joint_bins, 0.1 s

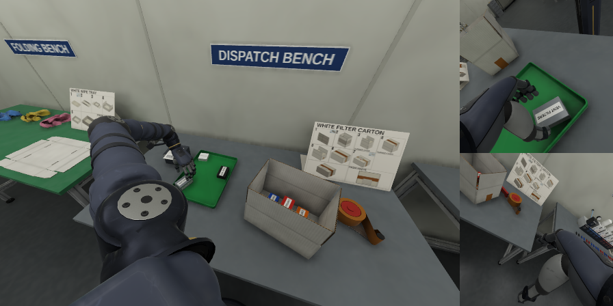R joints 97 104 -69 123 109 -77 -8, 361 -399 1127, 0 0 -100, 87 50 0, 96, tips 15 -12 123, 21 105 124, 4 106 125, -12 106 121, -28 104 102. L joints 72 95 -111 60 143 -83 -126, 237 637 839, -10 -2 -99, -25 97 0, 65, tips 15 -7 124, 21 -87 126, 4 -87 125, -12 -87 122, -27 -88 109. Torso joints 692. Base. Head 53 39. Camera 101 67 1414, 47 62 -63, 79 -61 0

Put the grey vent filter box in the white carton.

128 129 128 128 128 128 127 255 128 128 128 128 128 128 128 128 128 128 128 128 128 128 128 123 123 122 123 137 132 121 156 128 128 128 128 129 128 128 128 128 128 128 128 128 128 128 128 128 128 128 128 128
